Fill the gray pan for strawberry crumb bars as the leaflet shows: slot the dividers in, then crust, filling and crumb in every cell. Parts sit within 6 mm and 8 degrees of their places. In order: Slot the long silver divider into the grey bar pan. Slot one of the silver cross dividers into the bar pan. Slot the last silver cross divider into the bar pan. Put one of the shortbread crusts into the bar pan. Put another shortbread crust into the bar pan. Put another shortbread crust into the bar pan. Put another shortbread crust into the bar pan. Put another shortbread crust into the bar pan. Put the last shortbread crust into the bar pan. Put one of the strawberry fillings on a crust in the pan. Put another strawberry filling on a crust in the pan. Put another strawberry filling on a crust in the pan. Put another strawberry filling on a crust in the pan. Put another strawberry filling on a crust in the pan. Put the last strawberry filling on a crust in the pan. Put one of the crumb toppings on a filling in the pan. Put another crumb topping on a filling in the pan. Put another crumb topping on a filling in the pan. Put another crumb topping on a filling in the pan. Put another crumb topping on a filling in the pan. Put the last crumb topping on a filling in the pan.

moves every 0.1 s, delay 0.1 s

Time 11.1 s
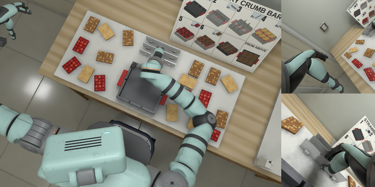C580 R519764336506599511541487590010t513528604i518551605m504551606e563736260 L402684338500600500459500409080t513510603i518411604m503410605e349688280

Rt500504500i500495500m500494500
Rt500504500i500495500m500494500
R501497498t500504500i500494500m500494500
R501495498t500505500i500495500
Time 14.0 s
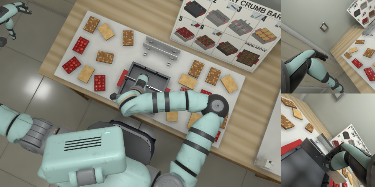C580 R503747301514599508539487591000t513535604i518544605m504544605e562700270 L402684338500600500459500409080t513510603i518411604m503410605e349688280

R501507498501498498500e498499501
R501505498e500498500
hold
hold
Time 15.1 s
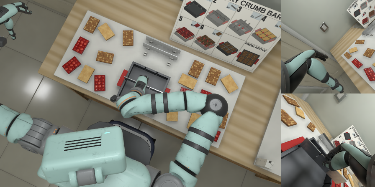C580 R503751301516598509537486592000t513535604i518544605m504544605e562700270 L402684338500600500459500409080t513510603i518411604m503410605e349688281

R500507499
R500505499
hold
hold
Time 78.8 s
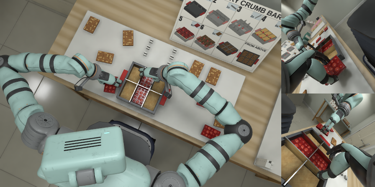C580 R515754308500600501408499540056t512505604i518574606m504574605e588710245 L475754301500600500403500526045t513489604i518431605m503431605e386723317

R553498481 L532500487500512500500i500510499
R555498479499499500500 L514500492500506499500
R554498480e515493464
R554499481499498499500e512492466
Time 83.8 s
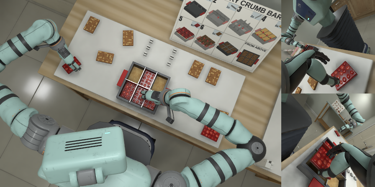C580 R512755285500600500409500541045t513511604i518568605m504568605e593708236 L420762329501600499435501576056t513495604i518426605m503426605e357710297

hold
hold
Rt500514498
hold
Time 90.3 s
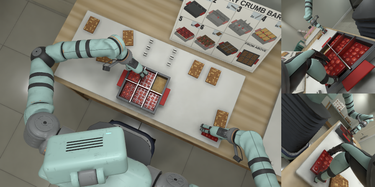C580 R578769251500600500410500544075t513495604i518582606m503582605e596688181 L495757316499600500409500542048t513491604i517431605m503431605e404727322

R497488501500502499500t500512502i499498500m500499500 Lt500502500i500498500m500497500
R493478505500505499500t501516502i499493502m500497501 L499496500t500504500i500496500m500496500
R480468517500514500500t500513502m500495501 L498491500
R467464529500524500500t500512501i500492502m500492500 L496488502
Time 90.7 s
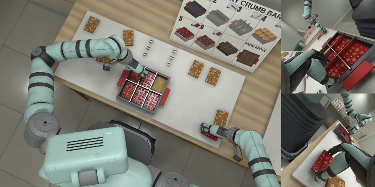C580 R574761254500600500416500554072t513499605i517584606m503584606e594684179 L495756316499600500409499542055t513495604i517427605m503427605e404726323

R462475534500529500500i500491502 L490491509
R461488535500529500500 L484495517
R460494536500529500500i500493501e514524530 L479497524
R459497537501530500500 L473499531m501500500
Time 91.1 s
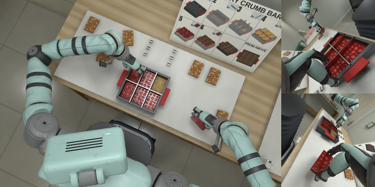C580 R560754267501600498442502581071t513498605i518582606m503582605e598689187 L490754321499600500409499542057t513496604i517426605m503426605e399723322

R459498537502530500500 L469499536
R456498541502533500500 L465499540
R452497545502537500500 L461498544500501500500
R449497547502538500500 L459499547
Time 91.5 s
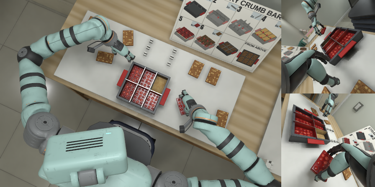C580 R542754285500600498487502599071t513498605i518582606m503582605e599706218 L476753338500600500409500542057t513496604i517426605m504426605e391721320

R449498547502537499500 L459499548
R459499536501530498500 L459499548
R472500523502520498500 L459499547501500500500
R485500511502511499500 L461505545
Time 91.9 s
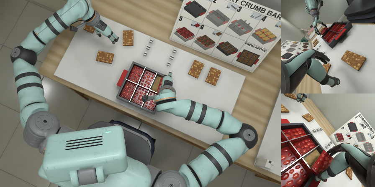C580 R523754303500600499535501594071t513498605i518582606m503582605e582708253 L458754360500600499410501543057t513496604i517426605m504426605e390718320

L463513543
L471517534
L481515523
L490509512
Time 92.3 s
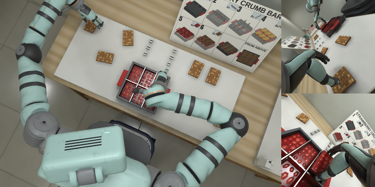C580 R521755305500600500541500591071t513498605i518582606m503582605e580707255 L442761378501600499410502543057t513496604i517426605m504426605e398718323

L497503503
hold
hold
hold
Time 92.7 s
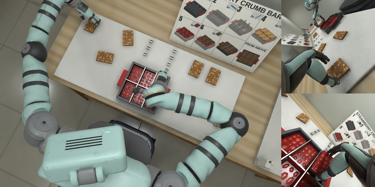C580 R520755305500600500541500591071t513498605i518582606m503582605e580707255 L441762380500600500410500543057t513496604i517426605m504426605e399718323

hold
hold
R502499498 L501498498
hold
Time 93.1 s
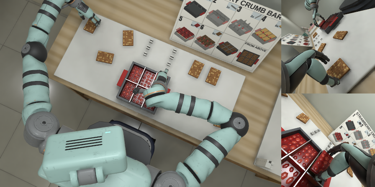C580 R521755305500600500541500591071t513498605i518582606m503582605e581707255 L442762380500600500410500543057t513496604i517426605m504426605e399718323

hold
R501499498500500501500 L501499497
R501501497502500505500 L501506498
R501503496504500509500 L501513498
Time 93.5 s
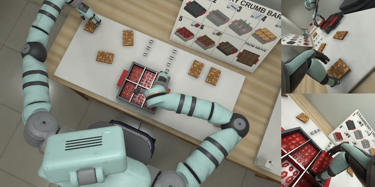C580 R521755304497600501541500591071t513498605i518582606m503582605e582709253 L442764380500600500410500543057t513496604i517426605m504426605e400719323

R501504497503500507500 L501513497501501500500
R501504498 L500509498
L500504498
R500500499 L500500498
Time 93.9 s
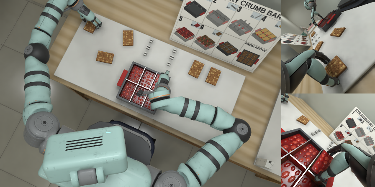C580 R521757304491600504541500591071t513498605i518582606m503582605e584712250 L442769379500600500410500544057t513496604i517426605m504426605e401721323

hold
hold
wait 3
L500497498
hold
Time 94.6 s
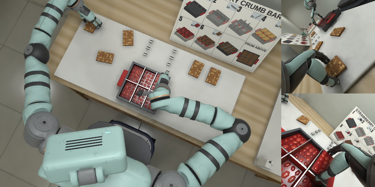C580 R521758304491600504541500591071t513498605i518582606m503582605e584712250 L442768379500600501410500544057t513496604i517426605m504426605e400721323

hold
L500498498
hold
Rt499506501i500497501m500497501 L500499498t500494500i500505500m500505500
R500497499t501500500i500499500m500499500
Rt500499500i500501500m500501500 Li500505500m500505500
Rt500499500i500502500m500502500 Lt500495500i500504500m500504500
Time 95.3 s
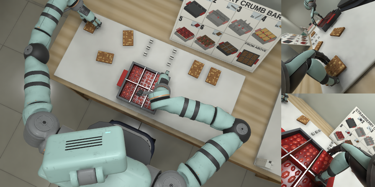C580 R521757304491600504541500591073t513496605i518583606m503582605e584712250 L442769379500600501410500544049t513492604i517430605m504430605e400721323

R500498498t500499500i500502500m500503500 L501493497i500503500m500501500
R500497498t500498500 L502483494t500490500i500505500m500502500
R501494499t500497500m500503500 L509472485t501486498i500508499m500503499
R502490499501498500500i500502500 L519464470500499500500
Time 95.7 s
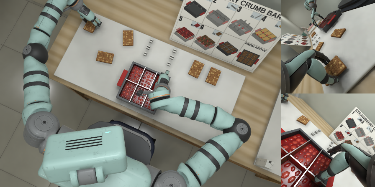C580 R521757304491600504541500591078t513494605i518585606m503585605e584711250 L443764378500600501410500544046t513490605i517431605m504431605e396720322

R509490502500491500500t500498500 L527468456t501486498i500510499m500506499
R520494507500480499500 L533481447
R530497512500471498500 L537492443
R536499515499465498500i500502499 L538497442
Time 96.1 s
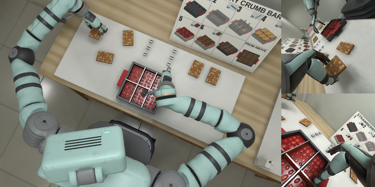C580 R529754307492600501514500599080t513492604i518584606m503587605e590712241 L457754356499600502410499543045t513489604i518432605m504431605e386719318

R539499517500462498500 L537498443498499499500
R540498517501462498500 L536499443
R539498517502462498500 L536499443
R538498517502462498500 L536498443
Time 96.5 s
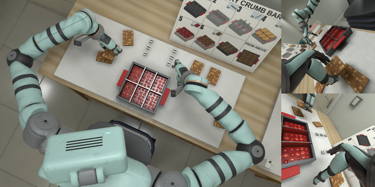C580 R544754314496600497465502594080t513492604i518583606m503587605e595712232 L471754334499600501409499542045t513489604i518432605m504431605e387722318

R538503517503462498500i500504499 L537499443
R537512516503462498500 L537499443
R532518513502467499500 L536498443499499499500
R522517509502477499500 L535498444
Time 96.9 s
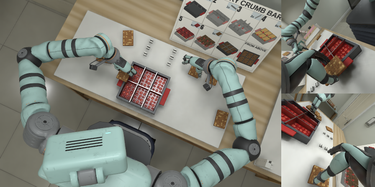C580 R560758322499600499420500560080t513492604i518586605m503587605e590718240 L487754310499600501409499542045t513489604i518432605m504432605e398724322

R511511504501487498500 L530499452
R504504500500494498500 L521500464
L512501478
L504500491
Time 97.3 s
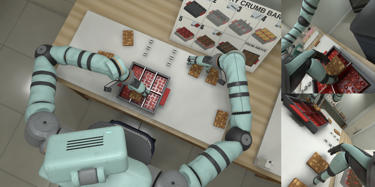C580 R565762324499600500411500545080t513492604i518587605m503587605e587719243 L499754292500600500409500541045t513489604i518432605m504432605e411726323

hold
hold
hold
hold
